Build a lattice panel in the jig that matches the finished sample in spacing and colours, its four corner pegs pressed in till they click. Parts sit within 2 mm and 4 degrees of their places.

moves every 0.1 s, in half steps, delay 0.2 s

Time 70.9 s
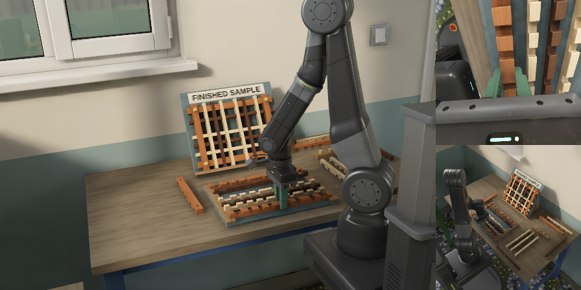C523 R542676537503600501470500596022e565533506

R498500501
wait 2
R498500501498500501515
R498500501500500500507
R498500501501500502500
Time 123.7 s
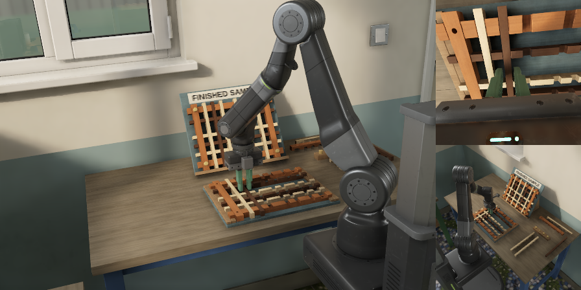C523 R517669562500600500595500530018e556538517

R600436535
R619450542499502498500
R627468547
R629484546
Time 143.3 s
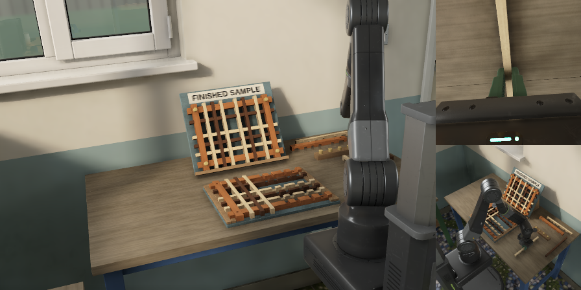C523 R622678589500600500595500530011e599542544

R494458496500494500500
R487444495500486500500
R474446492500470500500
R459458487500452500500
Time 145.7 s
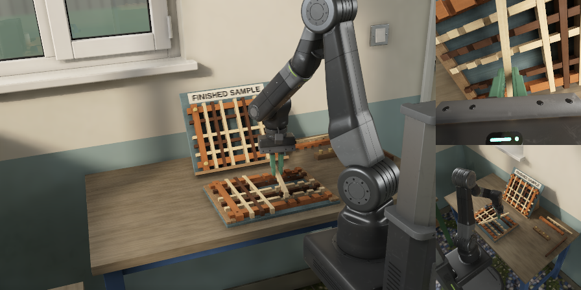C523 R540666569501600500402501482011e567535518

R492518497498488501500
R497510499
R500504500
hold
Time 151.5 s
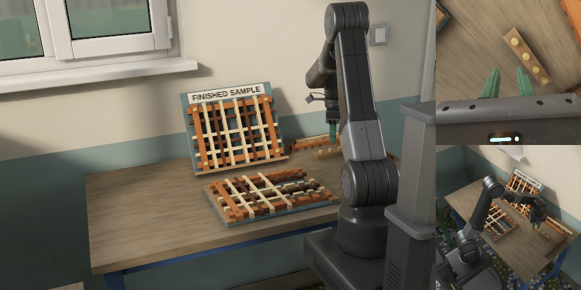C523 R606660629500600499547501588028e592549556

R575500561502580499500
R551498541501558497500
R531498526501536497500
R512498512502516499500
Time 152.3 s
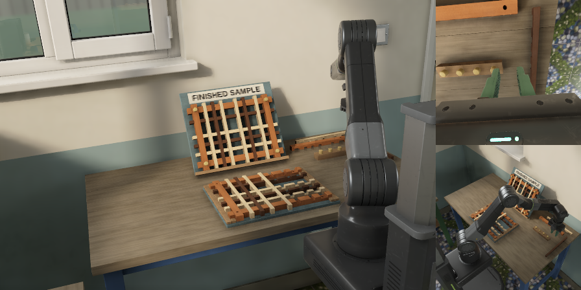C523 R627660647500600500595500531028e601559568

hold
R497498497
hold
R497496497
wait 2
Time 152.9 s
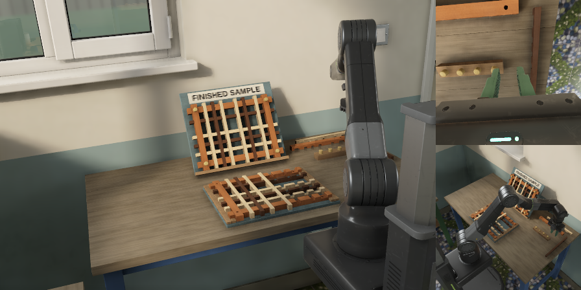C523 R626660646500600500595500531028e600559568

R499490498
R502480499
R506468499
R515464500
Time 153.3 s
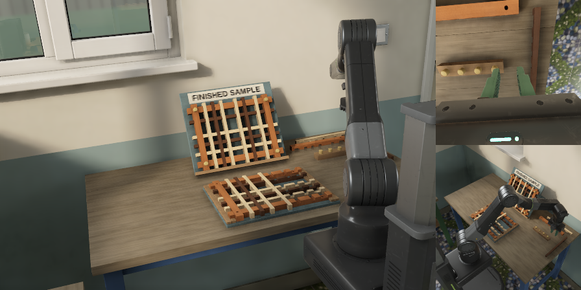C523 R627658647500600500595500531028e600559567

R536474502
R558486503
R581496506
R595498509
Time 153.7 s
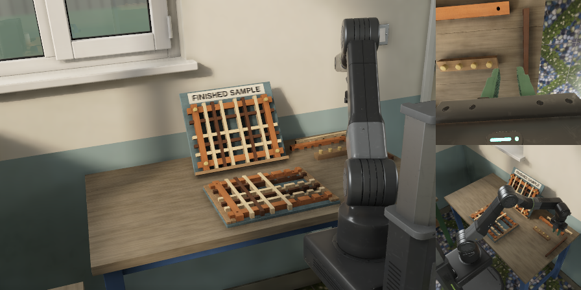C523 R634652647500600500595500531028e604559567

R591500508
R576498508
R553498505
R531498502
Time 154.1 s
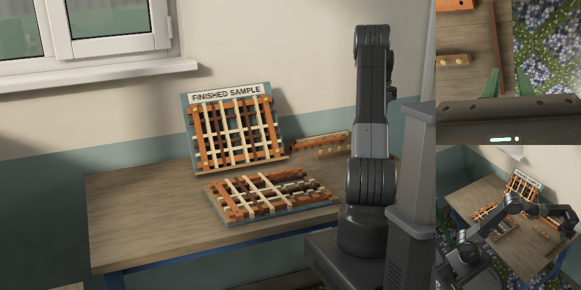C523 R653652650500600500595500531028e614565571

R513496499
R502496499
hold
hold
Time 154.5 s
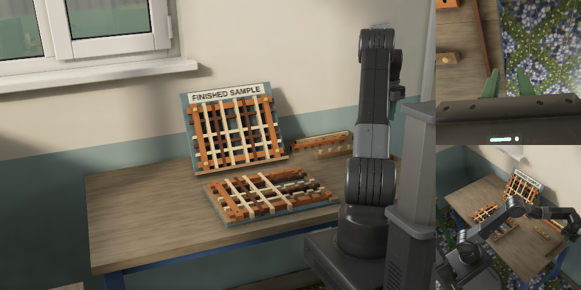C523 R658652650500600500595500531028e616567572

R489498494
R476498491
R458496483
R443498479
R424498472
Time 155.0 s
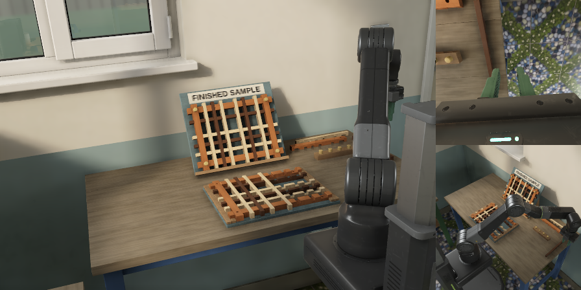C523 R654652649500600500595500532028e613564570

R412500469
R417500471
R432500475
R455500482
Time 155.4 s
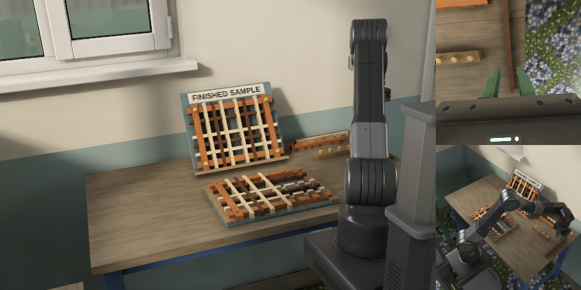C523 R638653644500600500595500531028e604556564

R471500489
R486500493
hold
R499498498
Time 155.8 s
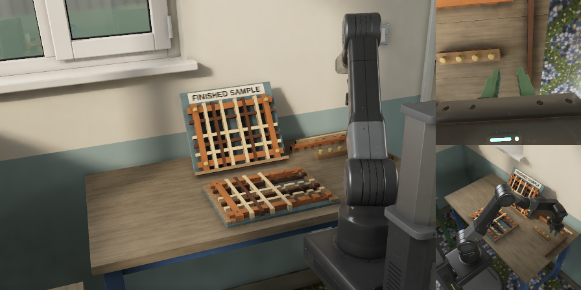C523 R629653641500600500595500531028e601554562

hold
hold
R504496498
R512496501
R529496507
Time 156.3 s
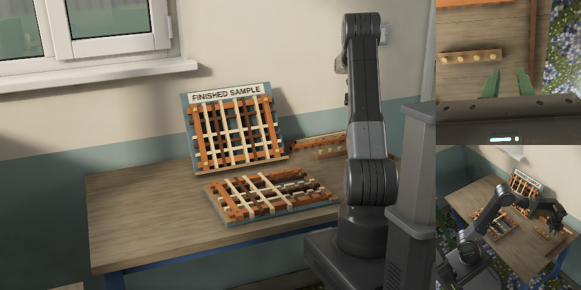C523 R630653641500600500595500531028e601554562

R549498513
R573498523
R586498528
R586498528
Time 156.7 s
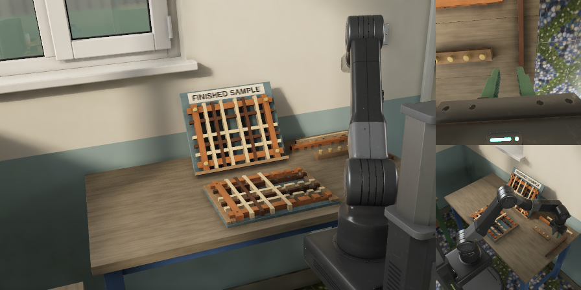C523 R642653645500600500595500531028e606558565

R573496523
R550496515
R528496510
R512498503
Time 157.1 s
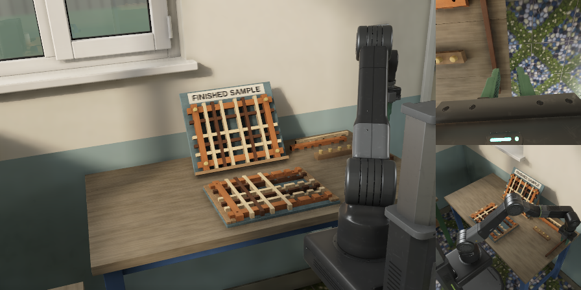C523 R655652649500600500595500531028e615565571

hold
hold
hold
R489500490
R478504479
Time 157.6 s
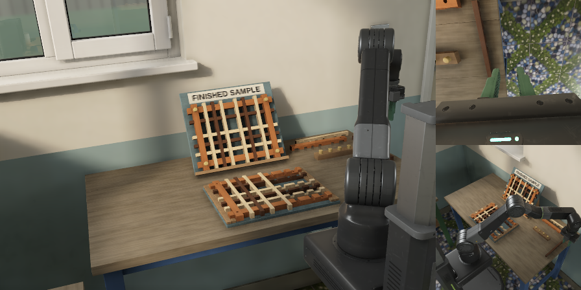C523 R657652650500600500595500531028e616567572

R467510469
R459520461
R459534461
R466548467
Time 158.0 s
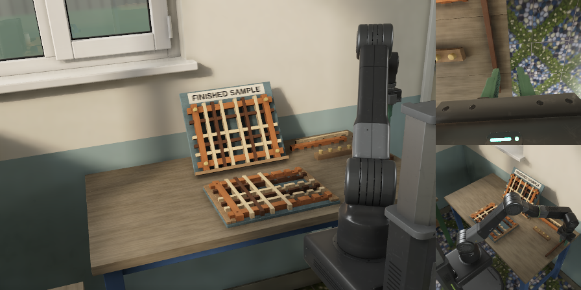C523 R651655644500600500595500531028e612561567

R477562477
R485570485
R492566491
R494554496
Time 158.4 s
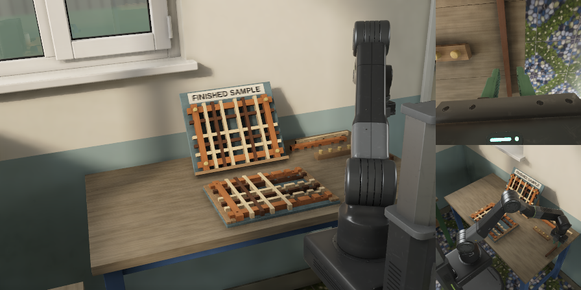C523 R645669639500600500595500531028e610562568

R497536497
R499522498
hold
hold
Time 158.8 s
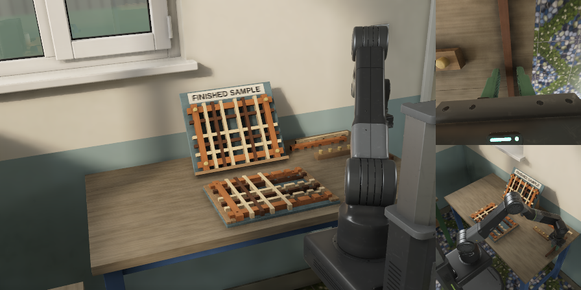C523 R645678639500600500595500531028e611565571

R499498498
hold
R499498498500500500472
hold
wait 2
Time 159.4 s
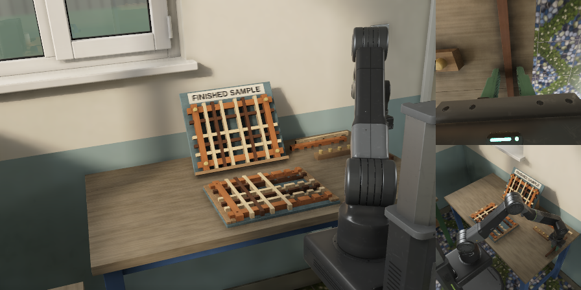C523 R645678639500600500595500531021e611565572

hold
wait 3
R499488498
R498476496
R494456492500496500500
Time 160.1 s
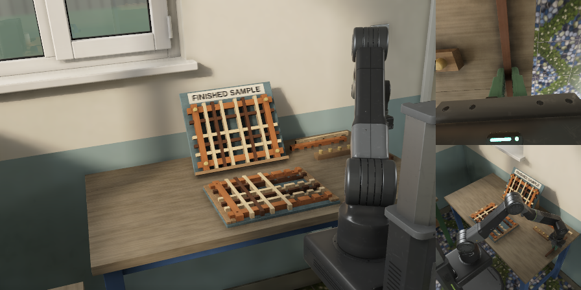C523 R645677639500600500595500531011e611565571

R485442487500488500500
R468442477500470500500
R447452464500452500500
R428470451500434500500
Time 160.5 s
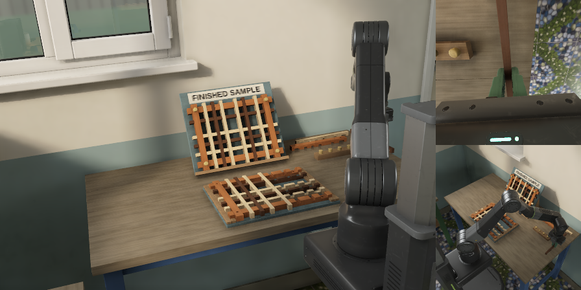C523 R642667637500600500591500542011e608559566

R414488439500422500500
R405498432500416500500
R402498430500416500500
R402498431500416500500
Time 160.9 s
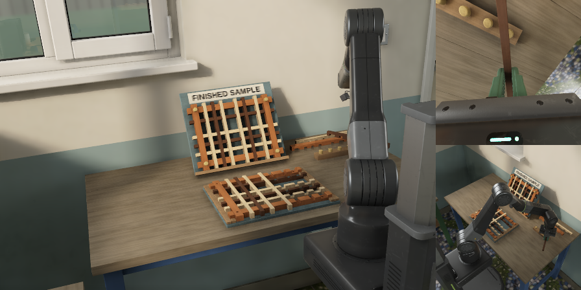C523 R624663625500600500555500584011e599549555

R403498433498414501500
R402498431498414501500
R403498427500416500500
R401500428500416500500
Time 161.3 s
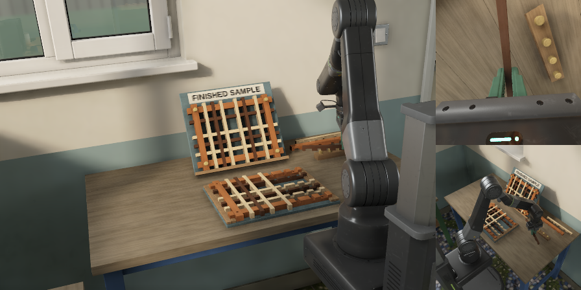C523 R603663610501600500494500600011e589542544

R402500431498416501500
R403500433499416503500
R404500431499414503500
R404500431500414500500
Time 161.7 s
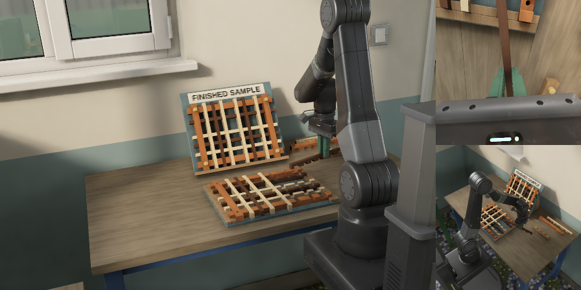C523 R582664595501600500436500576011e581537533

R404500431500416500500
R405500432499416503500
R407500438499416503500
R418508446498424501500
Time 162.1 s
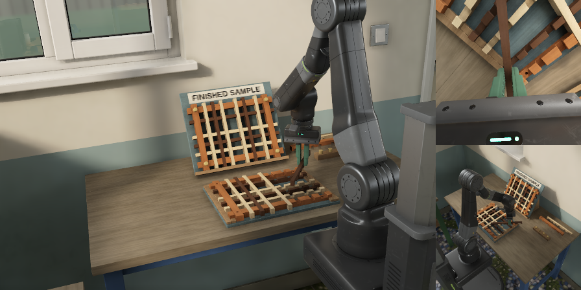C523 R561664581501600501403501522011e574534522

R433516457498438501500
R455522472498456501500
R473522483499474503500
R487516495499488503500
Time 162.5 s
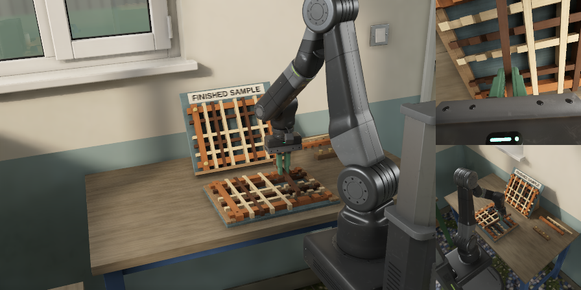C523 R546667571501600501403501475011e568535520

R496510500
hold
hold
R502500499
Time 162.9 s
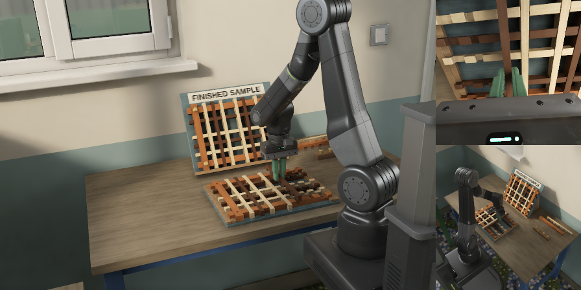C523 R544670570500600500405500470011e566536521

hold
hold
R501502497
R503506497
R503508497
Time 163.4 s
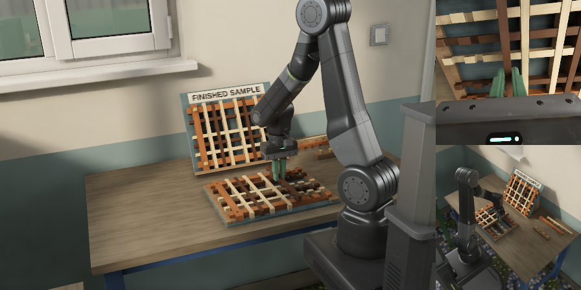C523 R545670570500600500405500470011e566536522

R502508499
R502508499
R501510497
R501510497
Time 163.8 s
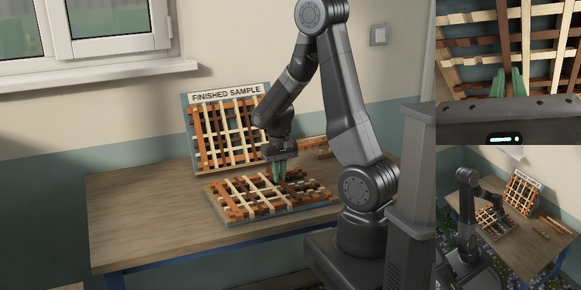C523 R545672570500600500405500470011e565536523

R501508497
R502508499
R499512498
R499514498
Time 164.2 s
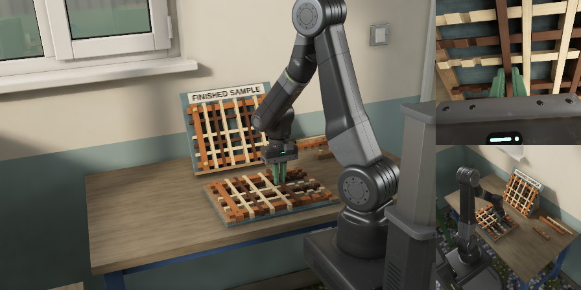C523 R545673570500600500404500470011e564537524

R499510498
hold
R499502498500500500500
hold
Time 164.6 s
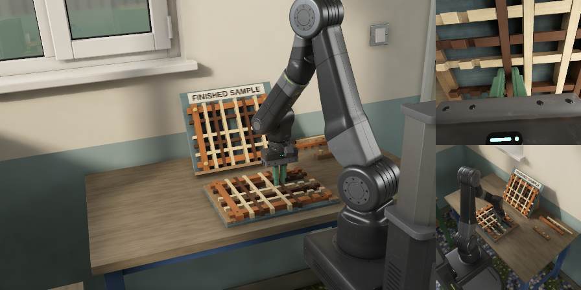C523 R545675570500600501405500470011e563538525

hold
hold
R499500498500500500514
R499500498500500500507
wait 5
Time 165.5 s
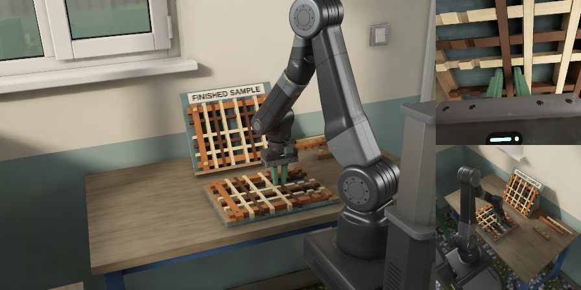C523 R545676570500600501405500470018e563538525

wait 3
R504500500
hold
R503500501
hold
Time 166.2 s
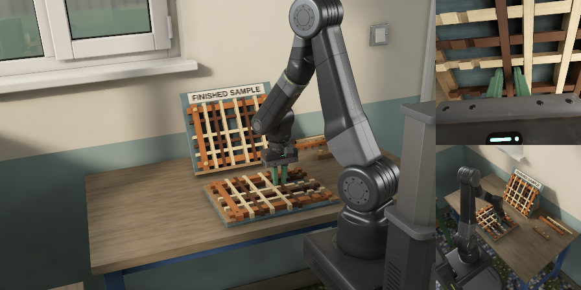C523 R545676570500600501405500470018e563538525

hold
R502490499
R502478499
R507458506500504500500
R514442518501510502510
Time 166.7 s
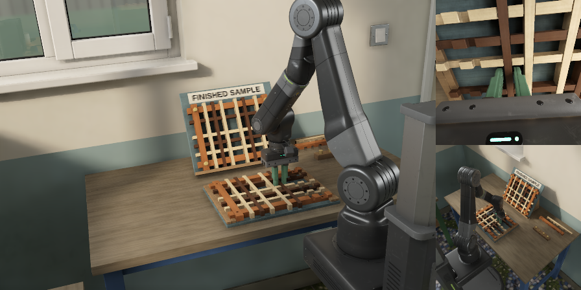C523 R545674570500600501405500470018e564537524

R530434539503522501500
R543432560503532501500
R559438581505540502500
R571450598506548504500
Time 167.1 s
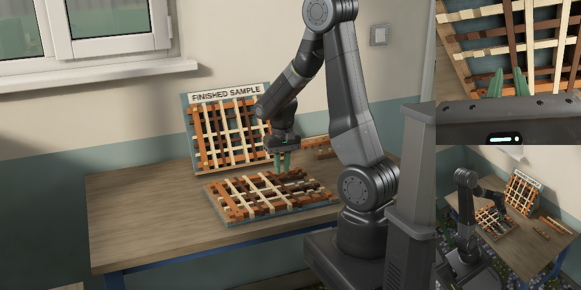C523 R550662576500600502402500482029e573534518

R577470606506552504500
R580486607506552504500
R578498608507552506500
R578502608507552506500
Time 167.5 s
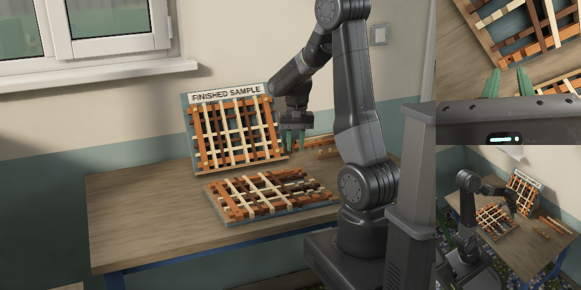C523 R565653597498600506402497517028e579535526

R580502607507552506500
R581500606507552506500
R579500605506552508500
R574498605507552510500
